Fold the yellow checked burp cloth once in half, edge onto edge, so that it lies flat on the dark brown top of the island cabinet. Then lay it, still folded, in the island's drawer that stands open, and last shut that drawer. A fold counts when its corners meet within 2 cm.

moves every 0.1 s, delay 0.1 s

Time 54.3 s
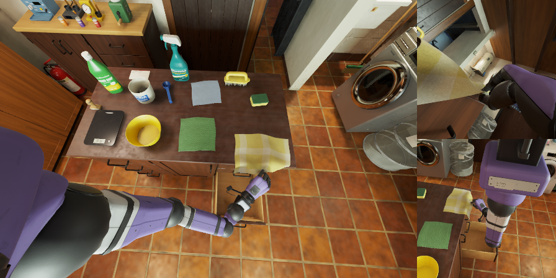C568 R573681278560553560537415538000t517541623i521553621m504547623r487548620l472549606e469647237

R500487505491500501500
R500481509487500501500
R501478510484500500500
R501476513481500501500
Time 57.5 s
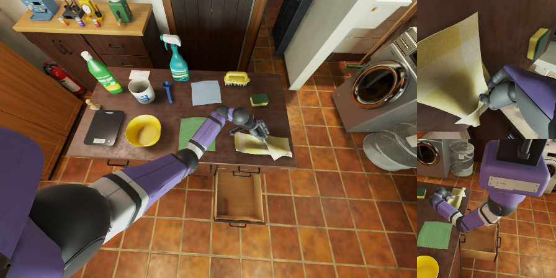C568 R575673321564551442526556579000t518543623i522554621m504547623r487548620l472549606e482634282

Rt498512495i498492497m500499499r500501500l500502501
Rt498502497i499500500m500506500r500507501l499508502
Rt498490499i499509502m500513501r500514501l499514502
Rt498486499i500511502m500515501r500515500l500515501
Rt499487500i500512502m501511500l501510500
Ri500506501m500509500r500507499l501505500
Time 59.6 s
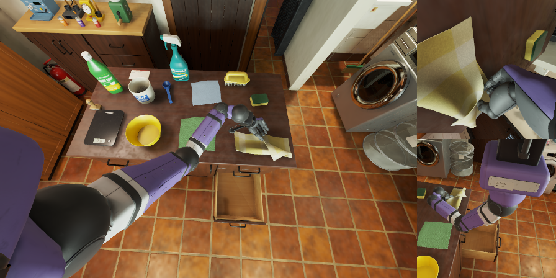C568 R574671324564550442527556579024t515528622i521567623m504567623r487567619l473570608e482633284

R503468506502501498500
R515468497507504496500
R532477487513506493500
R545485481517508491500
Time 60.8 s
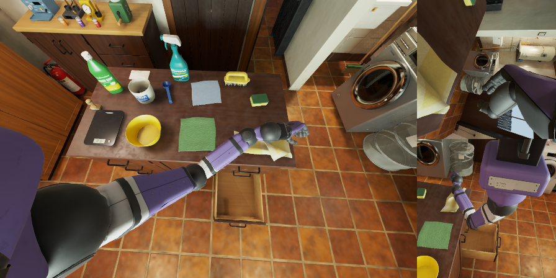C568 R606650312568566467550491586024t515528622i521567623m504567623r487567619l473570608e490637266

R497498480525499503500
R490500480525498505500
R482502481524497508500
R475504481523496511500
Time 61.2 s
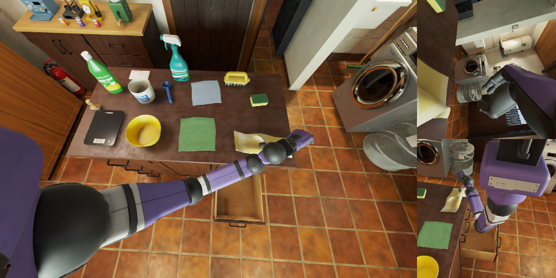C568 R605649303564577496551461577024t515528622i521567623m504567623r487567619l473570608e486642251

R468507481521496513500
R463510482519497515500
R461512484517497516500
R465511486514497515500
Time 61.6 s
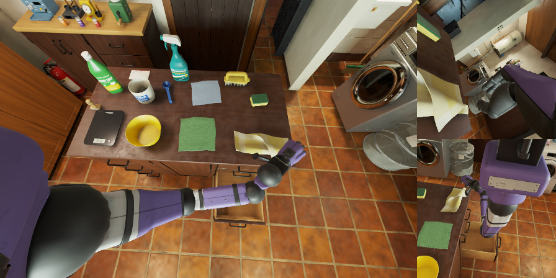C568 R593651298551584519555451567024t515528622i521567623m504567623r487567619l473570608e481644245

R473508490511497512500
R483505495507498507500
hold
R498501500
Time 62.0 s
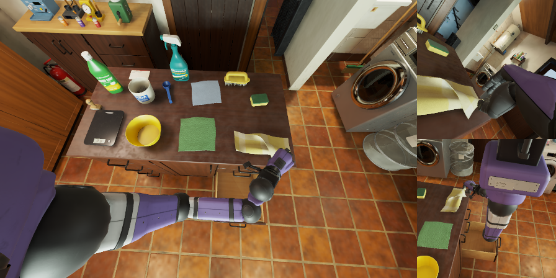C568 R580655294536586535561450561024t515528622i521567623m504567623r487567619l473570608e476645241

R501500500500500501500
hold
hold
R501502510499500501500t500494500i500507500m500506500r500507500l500506499
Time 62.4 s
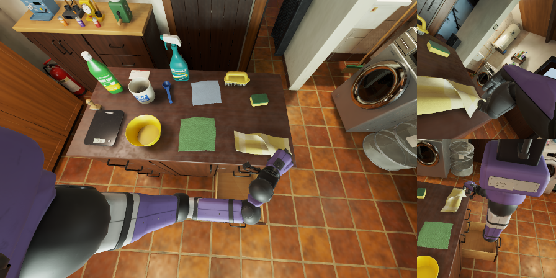C568 R580655294535587535561450561024t515528622i521567623m504567623r487567619l473570608e476645241

R502503522498501502500t500485500i500514500m500515500r500512500l500512498
R503505535498502502500t500478500i500521499m500519500r500519500l499520496
R503507541497502503500t500482500m500517500r500516500l500514497
R503509544496503504500r500512500l500508498
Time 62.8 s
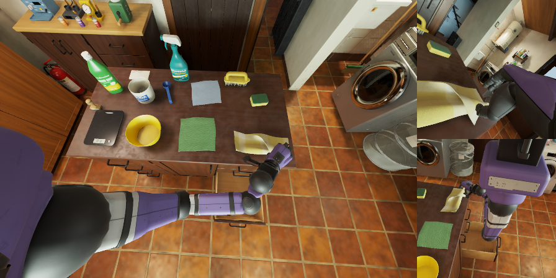C568 R581656301534588533563453561050t515515622i521580624m504580623r487579620l472581606e477645244

R503510543496503503500r500505500l500503499
R500516533498502502500i500501500
R499521521499501501500
R498522511
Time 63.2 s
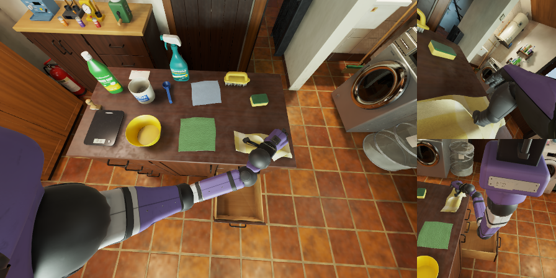C568 R582661318530591528568459561069t515505622i521589623m504590623r487590620l472590604e479644250

R498518508
R498511503
hold
hold
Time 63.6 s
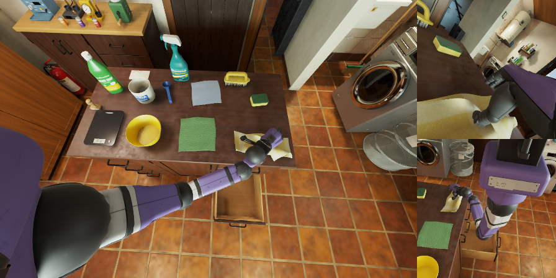C568 R581669322530591527568459561070t515505622i521590623m504590623r487590620l472590604e478644251

R501499500
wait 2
R500501500
R500503500
R500505500
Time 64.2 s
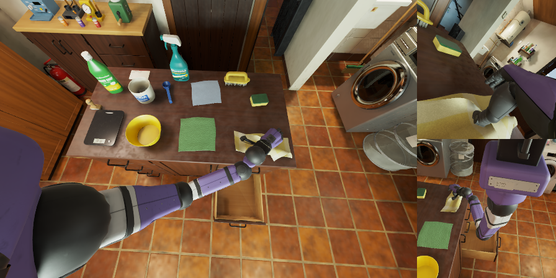C568 R582669322530591527568459561070t515505622i521590623m504590623r487590620l472590604e478644251

R500506500
R500506500
R499506500
R499506500
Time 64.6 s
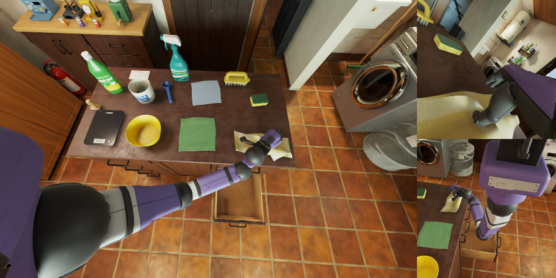C568 R582671322530591527568459561070t515505622i521590623m504590623r487590620l472590604e477645251

R500506500
R500500500
hold
R500500500
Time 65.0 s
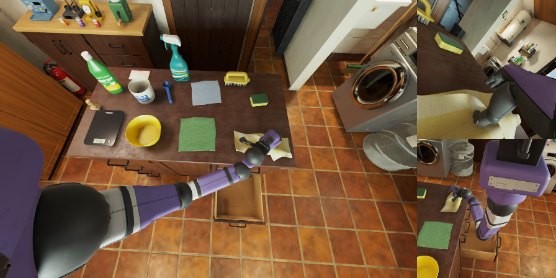C568 R581672322530591527568460561069t515506622i521590623m504590623r487590620l472590604e477645251

hold
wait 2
R500501496
R499501492
R498501487
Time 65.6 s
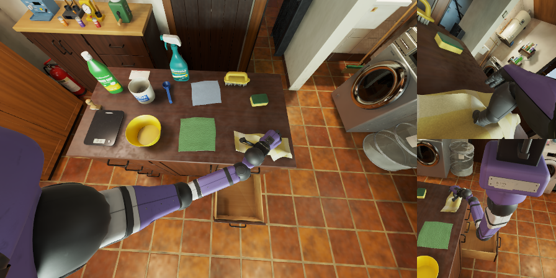C568 R581672321530591527568459561069t515506622i521590623m504590623r487590620l472590604e477645251

R498501484t500498500
R498501482
R498501481
R498501483t499497500
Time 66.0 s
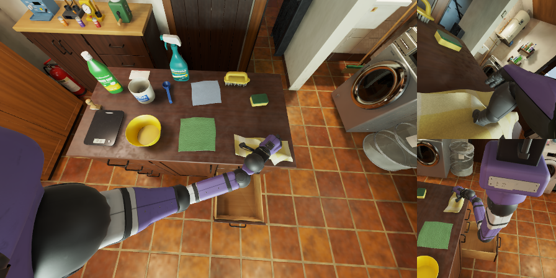C568 R581672314530591527568459561068t516506622i521590623m504590623r487590620l472590604e475645248

R498501486
R498501492
R499501496t498496499
hold
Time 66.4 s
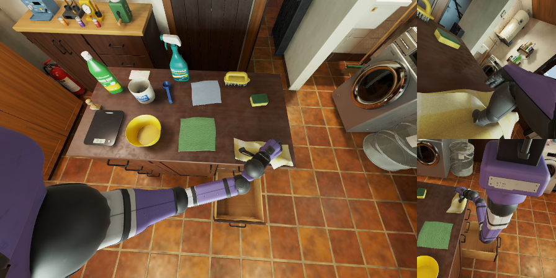C568 R580672309530591527568459561068t516507622i521590623m504590623r487590620l472590604e473646247

hold
Rt498496500
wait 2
R500495500t499496500i500499500m500499499r500499500l500499500
R500488500t500502500i500497500m500497499r500497500l500498501
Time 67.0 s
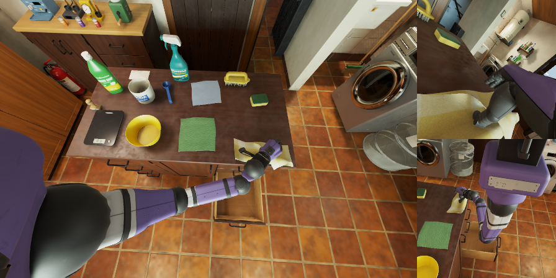C568 R580671309530591527568459561071t514503622i521589623m504590623r487590620l472590604e474646247

R501479500t501503500i500498500
R501473498m500498500
R500476486502499498500t501500500i500497500r500497500l500497501
R500483472505498495500t500504500m500498500r500500499l501500500
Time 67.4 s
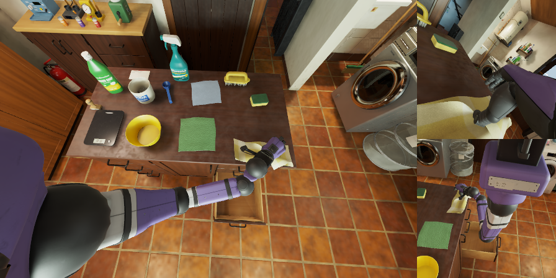C568 R580663309531591527568459561066t515506622i521587623m504587622r487587620l472588605e475645247

R500493458508497493500t500502500i500501500m500500501r500501500l500501500
R501499451509496491500i500502500
R501503448509496491500m500501500
R501505450510497491500
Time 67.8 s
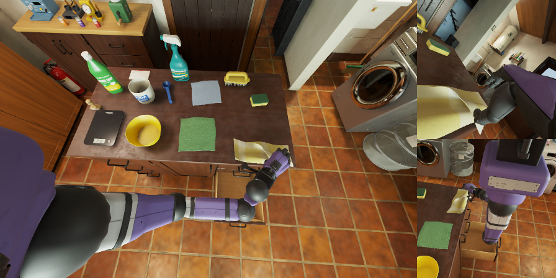C568 R581660291539583539559445559063t515509622i521587623m504587623r487588620l472588605e473646242

R501513458511497489500
R501523467513498488500
R502531482513500488500
R502535493512502488500
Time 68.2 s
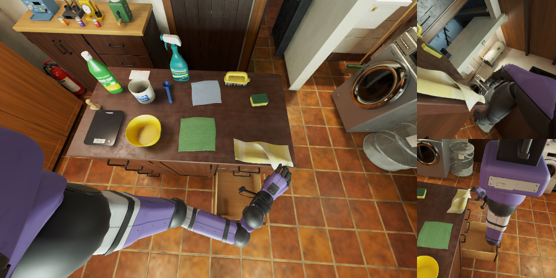C568 R581666275550568553547427549064t515508622i521587623m504587623r487588620l472588604e472646237

R502531499510503490500
R502524499508502493500
R501513500504501496500
hold
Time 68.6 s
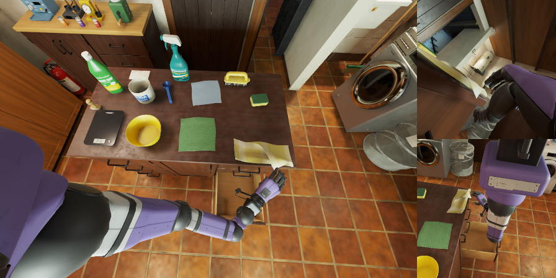C568 R583677275560553560538415537064t515508622i521587623m504587623r487588620l472588604e476645235

hold
R500500500
R501500501t500503500i500494500m500496500r500497500l500496501
R506501506t500509500i500493500m500495500r500491500
R511503512t500503500i500494500m500495500r500496500
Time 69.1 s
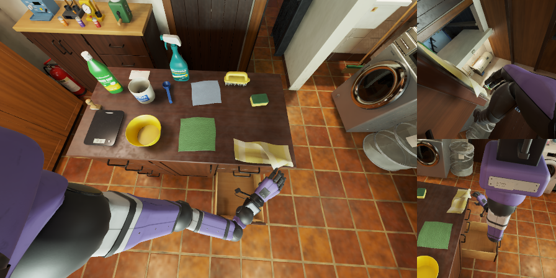C568 R583678275560553560538415537062t515509622i521586623m504587623r487587620l472588605e477645234

R515503516t500502500i500496500m500495500r500496500l500498501
R516504517m500495500r500497500l500496501
R516503516t500501500l500499500
R514502515t500503500l500498501
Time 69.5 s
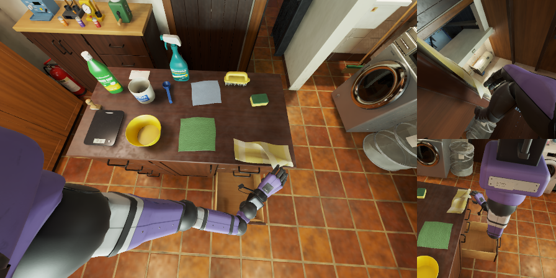C568 R588679281560553560538415537051t515513622i521579623m504580623r487581620l472583606e483643235

R508497509t499500500l500498501
R503493504t500506500i500495500m500498500r500493500l501492502
R500490500t500502500i500499500m499500500r500499500l501499500
R499491501t501506499i500497500m500498500r500495500l500495501
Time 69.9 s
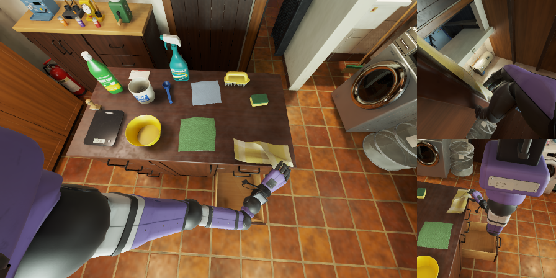C568 R592678285560553560538415538047t515515622i521578623m504578623r487578620l472579607e486642236

R500492500t500499500i500502500m500501500r500503500l500503499
R500492500
R500495500
hold
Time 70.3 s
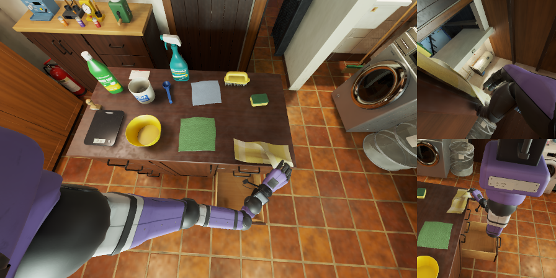C568 R592674285560553560538415538044t515518622i521577623m504577623r487577620l472579607e483643237

hold
R500500500
Rt500504500i500496500m500496500r500495500l500496501
Rt500505500i500495500m500495500r500494500l500495501
Rt500505500i500495500m500495500r500494500l500495501
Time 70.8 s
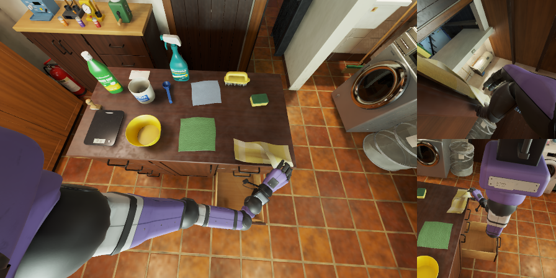C568 R592674285560553560538415537042t515519622i521576623m504576623r487576620l472578607e483643237

Rt500504500i500496500m500495500r500493500l500495500
Rt500504500i500496500m500495500r500494500l500495500
Rt500504500i500496500m500495500r500493500l500495500
Rt501505500i500496500m500495500r500493500l500493500
